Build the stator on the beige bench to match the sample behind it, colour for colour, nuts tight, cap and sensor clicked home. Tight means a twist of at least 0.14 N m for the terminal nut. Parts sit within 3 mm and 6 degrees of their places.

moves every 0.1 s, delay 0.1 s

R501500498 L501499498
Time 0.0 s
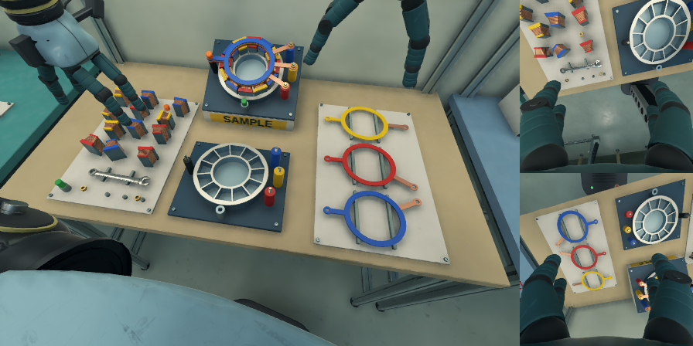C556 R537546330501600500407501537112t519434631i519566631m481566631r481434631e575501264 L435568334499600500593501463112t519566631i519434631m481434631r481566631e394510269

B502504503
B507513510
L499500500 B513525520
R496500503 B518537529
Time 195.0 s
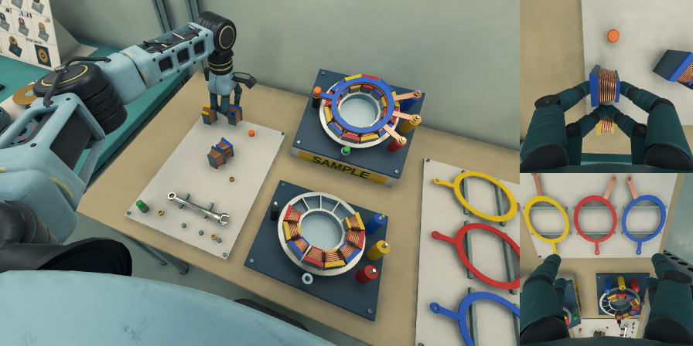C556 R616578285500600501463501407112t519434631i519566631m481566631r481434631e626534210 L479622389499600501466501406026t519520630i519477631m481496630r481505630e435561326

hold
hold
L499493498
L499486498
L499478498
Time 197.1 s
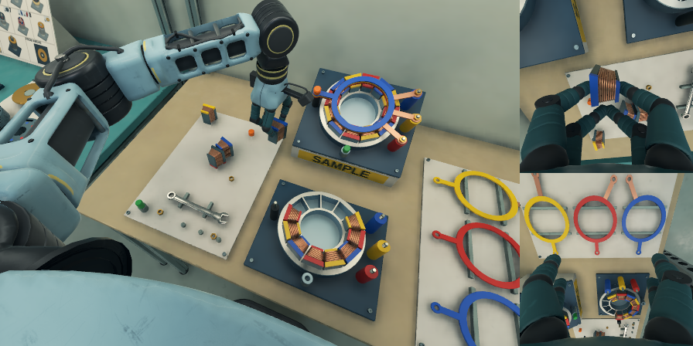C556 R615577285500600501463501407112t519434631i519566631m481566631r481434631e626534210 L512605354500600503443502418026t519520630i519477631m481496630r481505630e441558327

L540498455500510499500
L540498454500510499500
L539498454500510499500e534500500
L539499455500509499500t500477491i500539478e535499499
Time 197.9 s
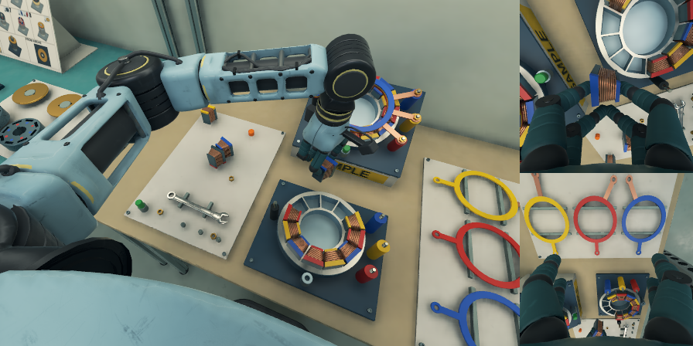C556 R615577285500600501463501407112t519434631i519566631m481566631r481434631e626534210 L536605329501600503428503430026t519520630i519478631m481496630r481505630e459559327

L531503464500508499500
L522508473500506499500
L514514482
L507519490
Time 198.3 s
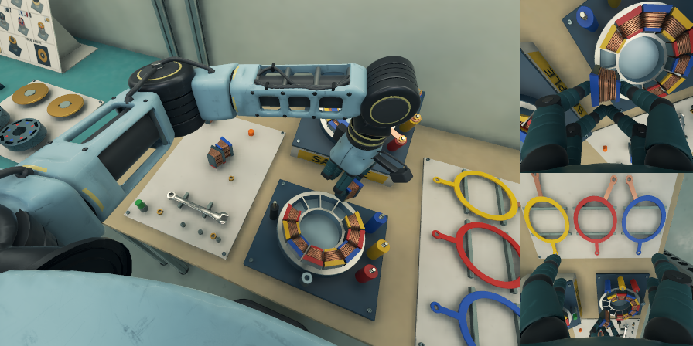C556 R615577285500600501463501407112t519434631i519566631m481566631r481434631e625534211 L547607317502600504422503438026t519520630i519478631m481496630r481505630e470560325

L502522495
L499523498
L498523499
L498520499
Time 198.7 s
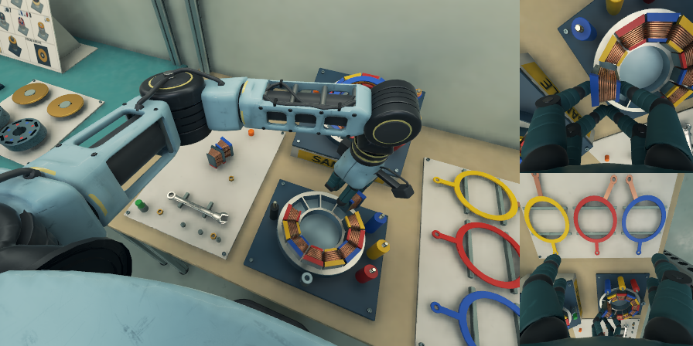C556 R615577285500600501463501407112t519434631i519566631m481566631r481434631e626534211 L548613315502600503421504438026t519520630i519478631m481496630r481505630e471563324

L498516499
hold
hold
hold
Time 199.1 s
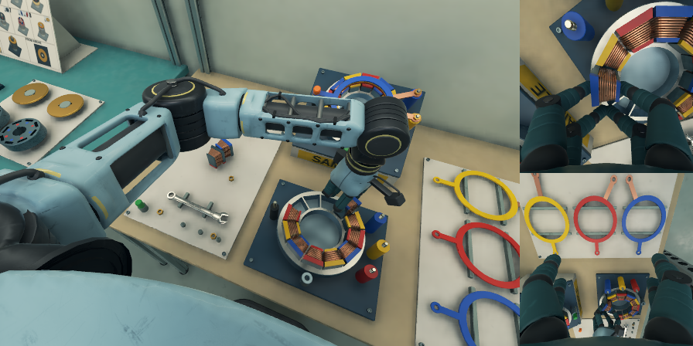C556 R615577285500600501463501407112t519434631i519566631m481566631r481434631e626534211 L548619315502600503421504438026t519520630i519478631m481496630r481505630e471566323

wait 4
L498499500
hold
hold
L497499499
L497500498501501500500
L498501498
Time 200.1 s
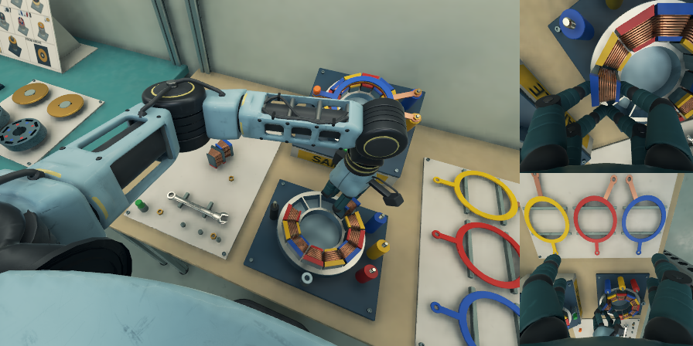C556 R615577285500600501463501407112t519434631i519566631m481566631r481434631e626534211 L548620315502600503421504438026t519520630i519478631m481496630r481505630e470566323

L498502498
L499503498
L499503499
L499502499
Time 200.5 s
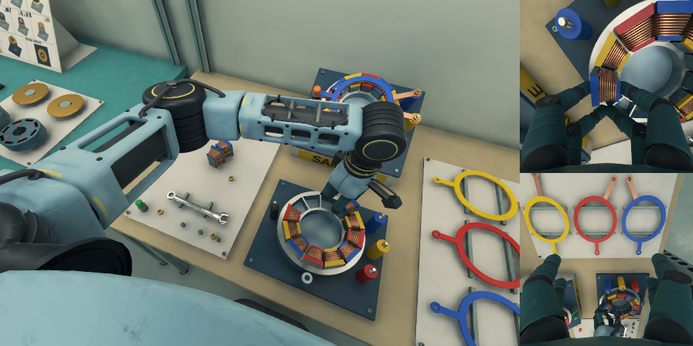C556 R615577285500600501463501407112t519434631i519566631m481566631r481434631e626534211 L548621315502600504421504439026t519520630i519478631m481496630r481505630e470566323

hold
hold
L498499499
hold
hold
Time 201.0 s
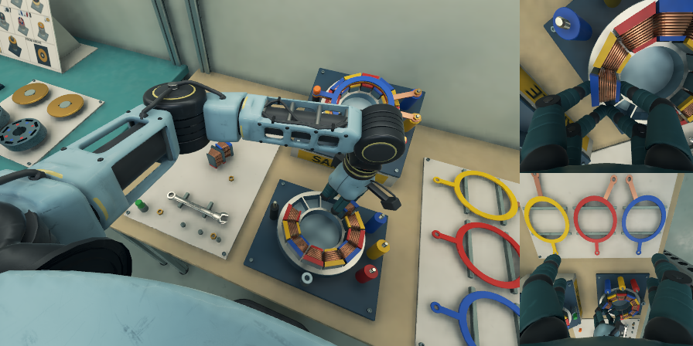C556 R615577285500600501463501407112t519434631i519566631m481566631r481434631e626534211 L548622315502600504421504439026t519520630i519478631m481496630r481505630e470567323

L498500499
L499502499e501498500
L499504499
L499506500
L499507500500499500500
